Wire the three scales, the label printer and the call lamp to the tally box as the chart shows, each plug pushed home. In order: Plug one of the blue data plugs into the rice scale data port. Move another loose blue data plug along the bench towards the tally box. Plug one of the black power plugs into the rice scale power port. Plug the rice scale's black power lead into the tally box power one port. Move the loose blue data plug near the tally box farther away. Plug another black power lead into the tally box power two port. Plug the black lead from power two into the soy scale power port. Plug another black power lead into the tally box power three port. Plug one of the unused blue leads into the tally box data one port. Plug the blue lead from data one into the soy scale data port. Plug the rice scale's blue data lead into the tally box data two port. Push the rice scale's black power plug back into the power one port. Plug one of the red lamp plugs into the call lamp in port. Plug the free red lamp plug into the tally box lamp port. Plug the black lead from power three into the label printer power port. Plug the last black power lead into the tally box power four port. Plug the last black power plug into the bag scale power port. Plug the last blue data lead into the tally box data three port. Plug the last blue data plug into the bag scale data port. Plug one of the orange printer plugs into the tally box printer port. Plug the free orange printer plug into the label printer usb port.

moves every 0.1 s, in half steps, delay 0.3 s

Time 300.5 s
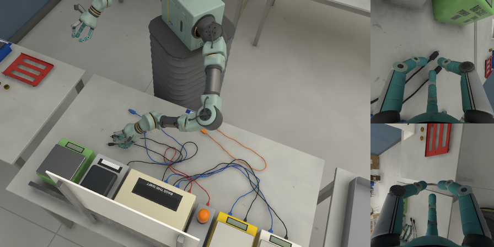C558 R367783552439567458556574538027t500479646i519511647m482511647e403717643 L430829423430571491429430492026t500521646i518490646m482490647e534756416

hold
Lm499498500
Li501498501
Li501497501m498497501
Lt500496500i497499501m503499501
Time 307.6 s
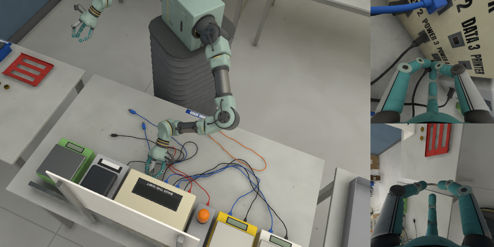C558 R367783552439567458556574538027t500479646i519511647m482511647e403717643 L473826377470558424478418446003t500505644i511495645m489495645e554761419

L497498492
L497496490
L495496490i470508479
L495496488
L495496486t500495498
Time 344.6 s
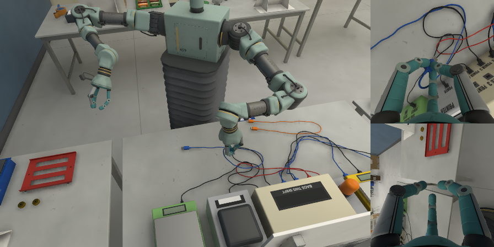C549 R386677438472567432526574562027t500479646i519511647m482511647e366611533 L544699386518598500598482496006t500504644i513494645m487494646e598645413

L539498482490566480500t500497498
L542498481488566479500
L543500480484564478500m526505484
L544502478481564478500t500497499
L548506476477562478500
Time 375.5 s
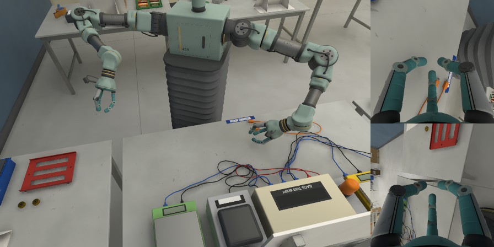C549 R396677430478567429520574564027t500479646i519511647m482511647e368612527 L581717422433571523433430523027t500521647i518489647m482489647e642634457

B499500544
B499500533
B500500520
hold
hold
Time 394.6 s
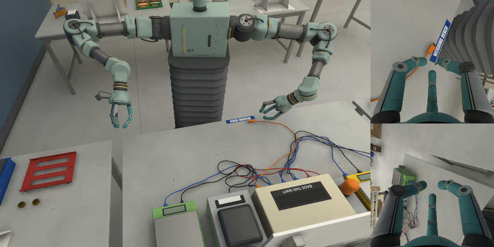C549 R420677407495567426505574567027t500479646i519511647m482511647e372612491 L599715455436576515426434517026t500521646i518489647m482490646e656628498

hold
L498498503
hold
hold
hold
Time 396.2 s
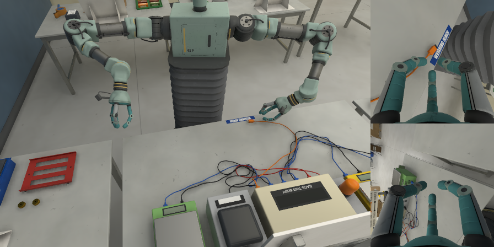C549 R420677407495567426505574567027t500479646i519511647m482511647e372612491 L599718456430571509430429509026t500521646i518489647m482490646e656628500

L443540502500492500500
L446544505
L459540504498496499500
L472534504
L484520501
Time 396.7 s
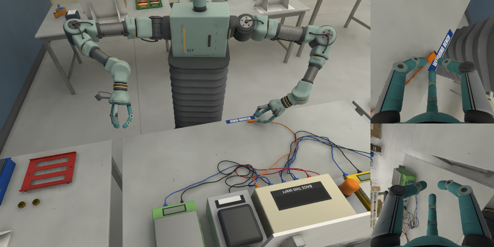C549 R420677407495567426505574567027t500479646i519511647m482511647e372612491 L591723456430571506429429505026t500521646i518489647m482490646e656632496

hold
Lm499498501
L498504503i502496501m499496501
Lm499496502
Lt500496500i497499501m503499501
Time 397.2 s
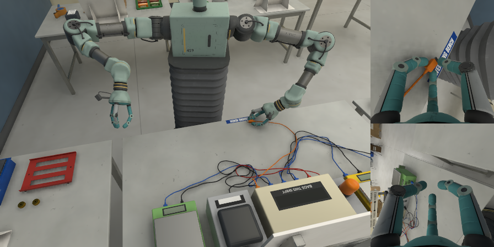C549 R420677407495567426505574567027t500479646i519511647m482511647e372612491 L585729456430571504429430504024t500521646i517492646m482492645e654635492

hold
Lt500496500m503499501
Lt500496500i501497501m500497501
Lt500496500
Lt500496500m499496501
Lt500496500
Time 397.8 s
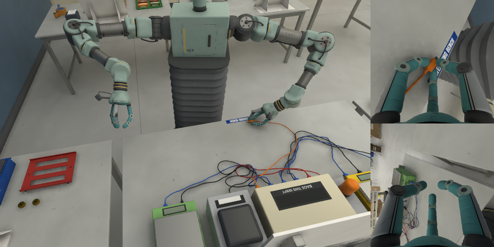C549 R420677407495567426505574567027t500479646i519511647m482511647e372612491 L585730456430571504429430505017t500517646i515494646m485494646e654636492

Lt500496500
Lt500496500
Lt500496500
L499494502t500495497i493501497m507501497
L500484500t500490494i485506493m515506493
L503470500t500485490i479510487m521510487
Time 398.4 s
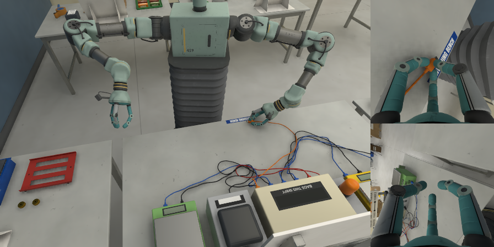C549 R420677407495567426505574567027t500479646i519511647m482511647e372612491 L585730456430571504429430504013t500511647i516494645m485494646e654636492

L507452500t500489493
L509444502t500492495i480509488m520509488
L509444504t500493496i479508488
L508456503m521508488
hold
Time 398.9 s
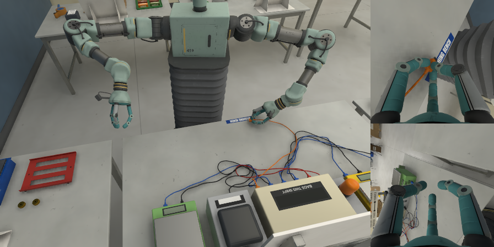C549 R420677406495567426505574567027t500479646i519511647m482511647e372612491 L586725456430571504429430504006t500504643i514495645m487495645e655634494

L503486502
L502494501
hold
hold
L498490499500508493500t500494497i478507487m522507487
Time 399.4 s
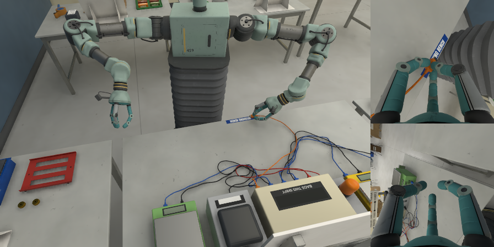C549 R420677407495567426505574567027t500479646i519511647m482511647e372612491 L587719456430571504429430504006t500505643i514495645m487495645e656630498

L498482496498516483500
L499472492495530474500
L502468487493540467500
L505468484491550463500i478506487
L506470479488556463500
L507474478487560465500m523506487
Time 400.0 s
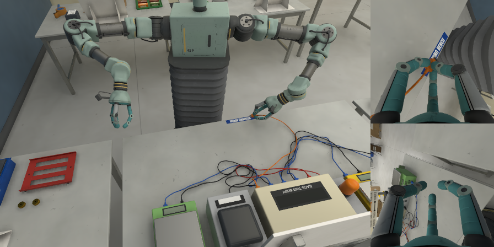C549 R420677407495567426505574567027t500479646i519511647m482511647e372612491 L587717455435576508425434510007t500505643i514495645m487495645e656629497

L507478478486564469500i477506487m523506486
L508480479485566474500t500495497
L508482479484566478500
L507482478483568482500e481502443
L507486478484568485500i477506486
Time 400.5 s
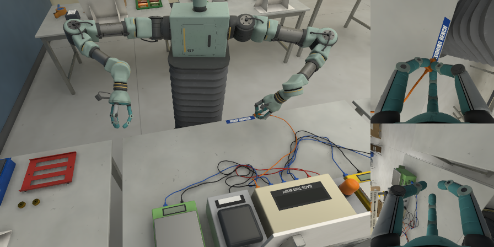C549 R420677407495567426505574567027t500479646i519511647m482511647e372612491 L589712452460589521422455544006t500505643i514495645m487495645e654631488

L507486478484570488500t500495498m524506486
L508488479486570489500t500496498
L506488479486570492500m524505486
L504490478486570495500
L504490478488570496500
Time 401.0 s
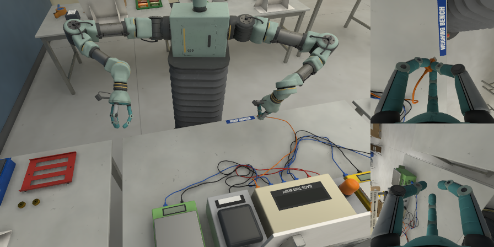C549 R420677407495567426505574567027t500479646i519511647m482511647e372612491 L591709447483596524447471579006t500505643i514494645m487495645e651632479

L502492477490570497500i477505486
L502492477491570498500t500497498
L501492476492570501500
L498492476492572501500t500497499i477505487
L498492476494572501500
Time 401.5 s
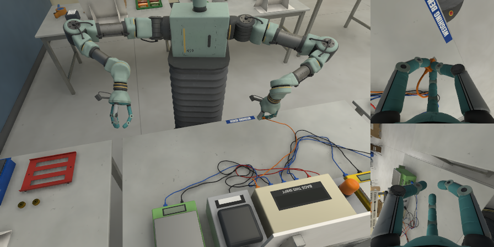C549 R420677407495567426505574567027t500479646i519511647m482511647e372612491 L593708442497598520489480597006t500505643i514494645m487495645e648633472

L495492476494572501500t500497499
L494492475497572500500
L491494476497570500500t500498499
L488494473500572500500i476505486m524504486
L486494472500572500500
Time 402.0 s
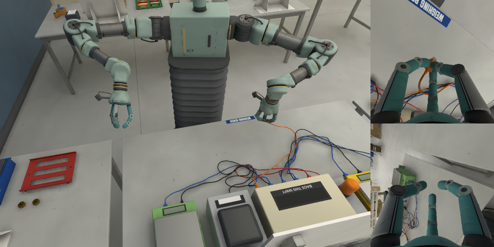C549 R420677407495567426505574567027t500479646i519511647m482511647e372612491 L593707437505599514537485592007t500505644i514494645m487495645e646634468

L485494471501572498500
L482494471501572498500
L479494469501570496500t500499499
L476494469502570494500t500489493i480509488m520509488
L473494467500570493500
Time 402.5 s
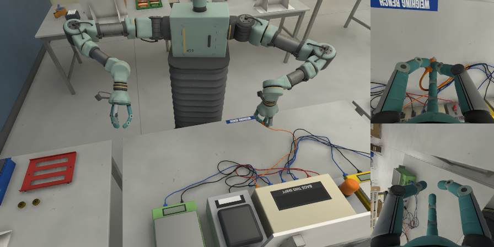C549 R420677407495567426505574567027t500479646i519511647m482511647e372612491 L590706431511599510576485563007t500505644i514494645m487495645e642635463

L470496467502572491500i480509489
L467496467500572490500
L464496465500570490500
L462496464500570487500
L459496461498570486500
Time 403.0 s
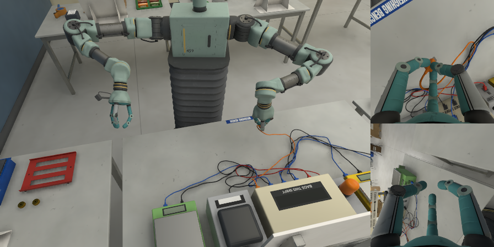C549 R420677407495567426505574567027t500479646i519511647m482511647e372612491 L586705424518598504596481520006t500504643i514495645m486495645e636637455

L456498459495570484500
L451498455492570484500
L447500455490568483500
L441500453489568482500
L437500450486566479500
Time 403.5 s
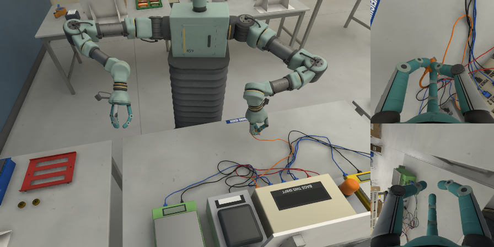C549 R420677407495567426505574567027t500479646i519511647m482511647e372612491 L578705416526596493593473473006t500504643i514495645m486495645e628640446

L431500445483566480500
L427500440479564482500
L425500436476560482500
L424502435473556482500
L423504437472550484500
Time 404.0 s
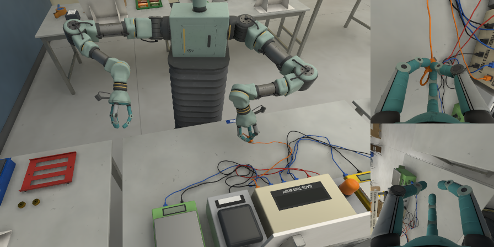C549 R420677407495567426505574567027t500479646i519511647m482511647e372612491 L567705406530591472567459438006t500504643i514495645m487495645e617644439

L421506438471546485500
L421506438470542487500
L421508438468538489500
L424508438467532490500
L427506440469528491500
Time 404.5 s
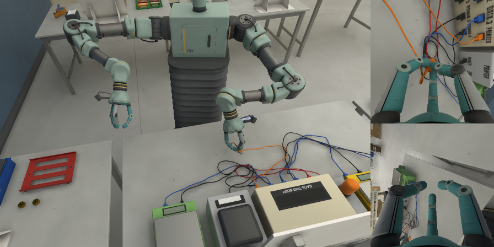C549 R420677407495567426505574567027t500479646i519511647m482511647e372612491 L551706392526581447535441427006t500503643i514495645m487495645e605652434

L437504450472522494500
L450502460478516496500
L470500477486510499500
L486498489
hold
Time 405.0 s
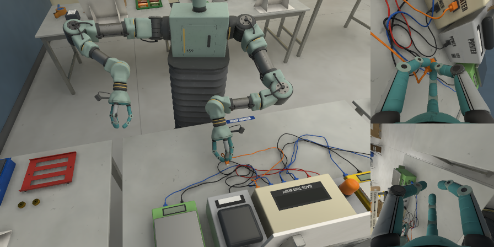C549 R420677407495567426505574567027t500479646i519511647m482511647e372612491 L536708379517566427514425435005t500503643i514495645m487495645e595658432

hold
hold
hold
hold
L503498502
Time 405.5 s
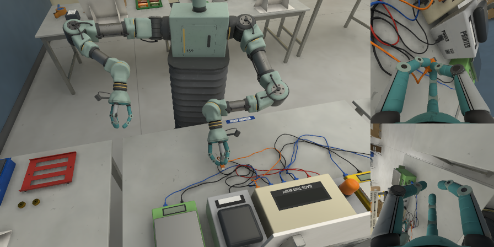C549 R420677407495567426505574567027t500479646i519511647m482511647e372612491 L531708375514562423511421439005t500503643i514496645m487495645e592659431

L504498501
hold
hold
L503496502
hold
Lt500491495i479507488m520509488
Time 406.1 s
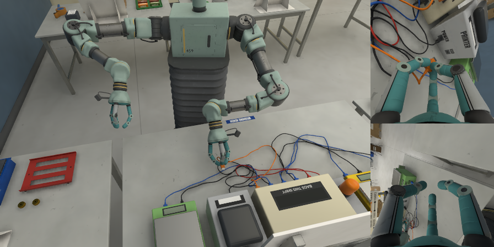C549 R420677407495567426505574567027t500479646i519511647m482511647e372612491 L532708375514562423511421439005t500503643i514496645m487495645e592659432

hold
hold
hold
hold
L493504490
L484512475
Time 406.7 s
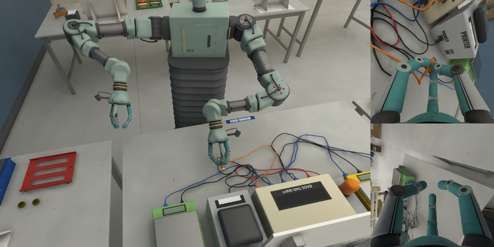C549 R420677407495567426505574567027t500479646i519511647m482511647e372612491 L532708375514562423511421439005t500503643i514495645m486495645e592658432

L473520457499500502500
L465526443
L463528437
L465530433
L469530431499500502500
